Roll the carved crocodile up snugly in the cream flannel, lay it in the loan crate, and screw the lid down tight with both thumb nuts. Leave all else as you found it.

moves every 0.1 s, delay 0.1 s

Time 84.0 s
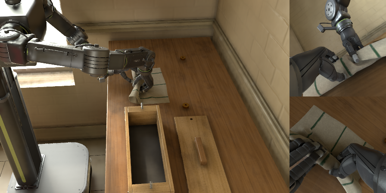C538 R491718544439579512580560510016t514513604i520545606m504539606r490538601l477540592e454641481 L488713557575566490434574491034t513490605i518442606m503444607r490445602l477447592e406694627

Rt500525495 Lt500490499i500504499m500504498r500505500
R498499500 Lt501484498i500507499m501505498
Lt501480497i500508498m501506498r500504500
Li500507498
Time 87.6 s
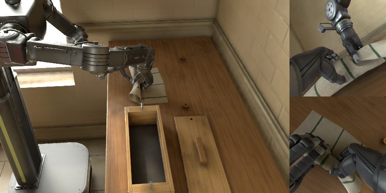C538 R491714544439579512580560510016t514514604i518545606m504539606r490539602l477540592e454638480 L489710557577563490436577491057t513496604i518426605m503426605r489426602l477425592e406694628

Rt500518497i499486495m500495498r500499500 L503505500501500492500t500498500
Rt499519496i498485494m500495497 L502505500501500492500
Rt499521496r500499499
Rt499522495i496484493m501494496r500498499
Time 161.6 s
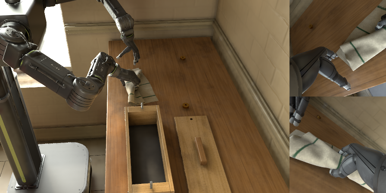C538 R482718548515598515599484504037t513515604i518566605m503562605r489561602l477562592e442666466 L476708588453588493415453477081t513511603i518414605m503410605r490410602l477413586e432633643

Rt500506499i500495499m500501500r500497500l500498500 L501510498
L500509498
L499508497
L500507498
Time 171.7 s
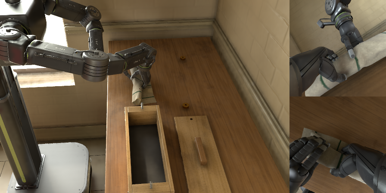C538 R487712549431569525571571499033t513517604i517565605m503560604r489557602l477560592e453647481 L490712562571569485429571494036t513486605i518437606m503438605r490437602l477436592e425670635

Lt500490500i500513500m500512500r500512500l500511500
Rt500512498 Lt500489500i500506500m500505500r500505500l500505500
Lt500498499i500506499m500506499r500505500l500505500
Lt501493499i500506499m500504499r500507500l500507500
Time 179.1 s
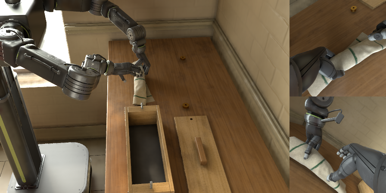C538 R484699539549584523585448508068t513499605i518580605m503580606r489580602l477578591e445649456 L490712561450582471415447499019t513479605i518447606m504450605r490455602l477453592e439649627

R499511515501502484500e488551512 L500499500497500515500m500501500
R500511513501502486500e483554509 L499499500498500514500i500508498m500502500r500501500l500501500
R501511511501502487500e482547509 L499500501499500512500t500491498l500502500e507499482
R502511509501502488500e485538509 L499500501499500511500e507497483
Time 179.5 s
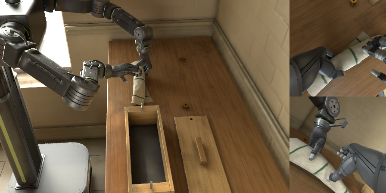C538 R485702544562575523576435506068t513499605i518580605m503580606r489580602l477578591e441664460 L489712561437572469425434500019t513480605i518447606m504450606r490456602l477454592e441650622

R501508507e490524508
hold
R499501502500500498500
hold
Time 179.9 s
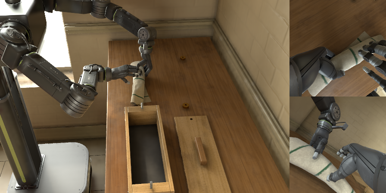C538 R486704546568570522571430505068t513499605i518580605m503580606r489580602l477578591e438670462 L490712562433567469429430501019t513480605i518447606m504450606r490456602l477455592e442649620

R499499500
hold
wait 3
L498498501
hold
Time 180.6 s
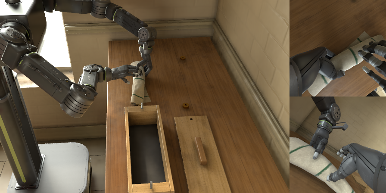C538 R486704546568570522571430505068t513499605i518580605m503580606r489580602l477578591e438670461 L489712562433567469429430501019t513480605i518447606m504450606r490456602l477455592e442649620

hold
L499499500
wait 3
R499499500500500501500 L499498500499500500500
R500498501500500502500e497504499 L499498500498500500500e501497499
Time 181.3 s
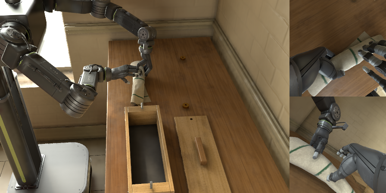C538 R486704546568570522571430505068t513499605i518580605m503580606r489580602l477578591e438670461 L489712562433567469429430501019t513480605i518447606m504450606r490456602l477455592e442649620

R500497501500500503500e496505498 L499497500497499500500e501496501
R499497501499500504500e495506498 L499496500497499500500e501495502
R500497500499500505500e496504498 L500495500496498500500e500497503
R500497500499500505500e496504498 L500495501496498499500
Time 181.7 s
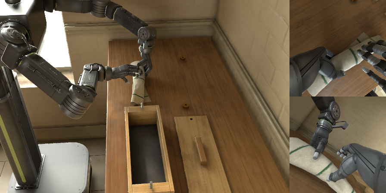C538 R486704546565573522574433505068t513499605i518580605m503580606r489580602l477578591e437672461 L489711561433566466429430502019t513480605i518447606m504450606r490456602l477455592e442647621

R501497500500500506500e496503498 L500495502496498499500
R501497500500500506500e496504499 L499495502496498499500t501489498i499508498m500502499
R501497501500500505500e497504499 L498496501496498500500t501488498i499509498
R500497501499500505500e497504500 L498496500496498500500t501487497i499510497m500503499
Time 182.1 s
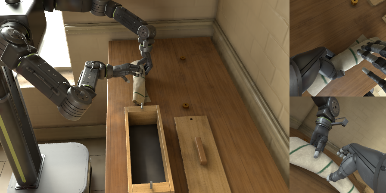C538 R486703546560577522578437505068t513499605i518580605m503580606r489580602l477578591e435673460 L490710562434565462428430504019t513480605i518447606m504450605r490456602l477455592e441647623

R500497501499500504500e497505500 L499496500t501485497i500511497r500501500
R500498501500500504500e496505500 L499497501497499500500t501484496m500504499
R499499500 Lt501483496i500511497
R499499500500500501500 Ll500501500
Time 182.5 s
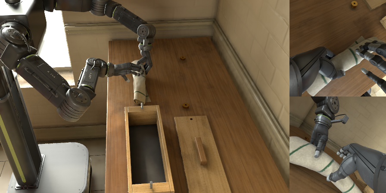C538 R486703546556580521581441506068t513499605i518580605m503580606r489580602l477578591e434674460 L490709562435564459428430505018t513480605i518448607m504451606r490457602l477455592e441648624

R499499500 Li499512496m500504498
hold
hold
R501500501
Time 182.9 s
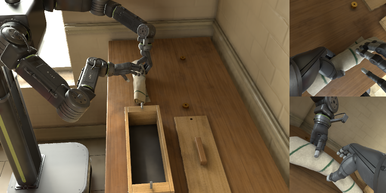C538 R486703546556580521581442506068t513499605i518580605m503580606r489580602l477578591e434675460 L490709562435563458429430505018t513480605i518448606m503451605r490457602l477456592e441648624

R503501501499501500500e498506504
R504503502498502500500e496509507
R505505503497502499500e495512508
R505505503497502499500e496511509
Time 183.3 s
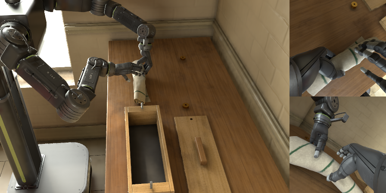C538 R488704547556580520581442506068t513499605i518580605m503580606r489580602l477578591e433677462 L490709562435563458429430505018t513480605i518448606m503451605r490457602l477456592e441648624

R506507503e496511509
R507506503e496510508
R507507503499501500500e496509508 L499498500
R507507503e497507507
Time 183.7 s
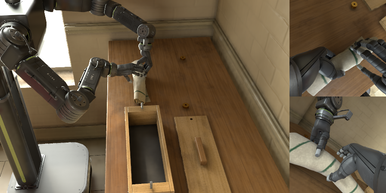C538 R490706548557581517581442506068t513499605i518580605m503580606r489580602l477578591e432680464 L490709562435563458429430505018t513480605i518448606m503451605r490457602l477456592e441648624

R506507502
R505507502
R504507501
R503506501
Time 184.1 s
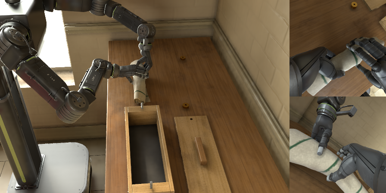C538 R492708548557581516581442506068t513499605i518580605m503580606r489580602l477578591e431682466 L490709562435563458429430505018t513480605i518448606m503451605r490457602l477456592e441648624

R503505500
hold
hold
hold
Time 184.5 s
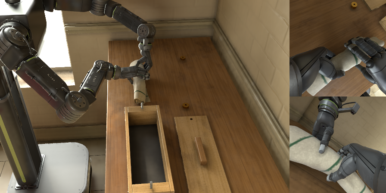C538 R494710549557581516581442506068t513499605i518580605m503580606r489580602l477578591e431682466 L490709562435563458429430505018t513480605i518448606m503451605r490457602l477456592e441648624

R499500500
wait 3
R499499500
hold
Rt500504500i500495500m500495500r500494500l500494501
Rt500510500i500489500m500489500r500489500l500489501
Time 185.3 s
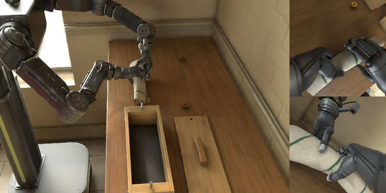C538 R494710549557581516581442506066t513500605i518578605m503579606r489579602l477576591e431682466 L490709562435563458429430505018t513480605i518448606m503451605r490457602l477456592e441648624

Rt500511500i500489500m500489500r500488500l500488500
Rt500510500i500489500m500488500r500488500
Rt500509500i500488500m500488500r500488500l499493499
Rt500510500i500489500m500489500r500493500
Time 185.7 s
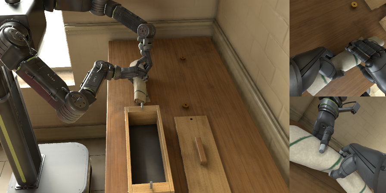C538 R494710549557581516581442506041t513510605i518565606m503564606r489564602l477563591e431682466 L490709562435563458429430505018t512480605i518448606m503451605r490457602l477456592e441648624

Rt500499500i500494500m500494500r500494500
Rt500502499i500496499m500498499r501493500l500497500
Rt500509499i500494498m501497498l500497500
Rt500516498i500492498m501496498
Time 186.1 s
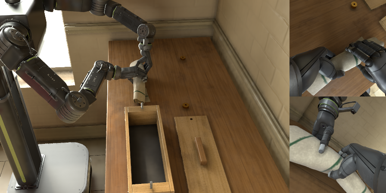C538 R494710549557581516581442506040t514508604i518562605m503560605r490559603l477558592e431682466 L490709562435563458429430505018t512480605i518448606m503451605r490457602l477456592e441648624

Rt500517498i500491498r500495499
Rm500496499
Rm500496499l500499500
Rm500496499r500495499
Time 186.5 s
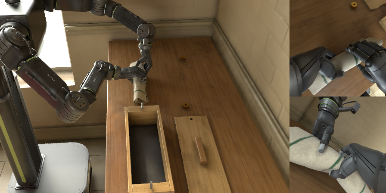C538 R494710549557581516581442506037t513511604i518563605m504559605r489558603l477557592e431682466 L490709562435563458429430505018t511480605i518449606m503451605r490457602l477456592e441648624

Ri500490498m500496499l500498500
hold
hold
hold
hold
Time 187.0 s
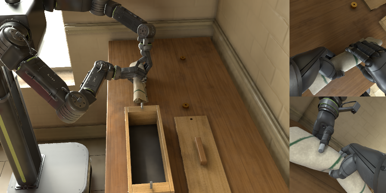C538 R494710549557581516581442506036t513511604i518562605m503558605r489558603l476555592e431682466 L490709562435563458429430505018t511480605i518449606m503451605r490457602l477456592e441648624

Rt500514498
R498498500
hold
hold
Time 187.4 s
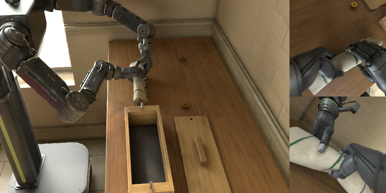C538 R494710549557581516581442506035t513512604i518562605m503558605r489558603l477555592e431682466 L490709562435563458429430506018t511480605i518449606m503451605r490457602l476455592e441648624

Ri499490498
hold
hold
hold
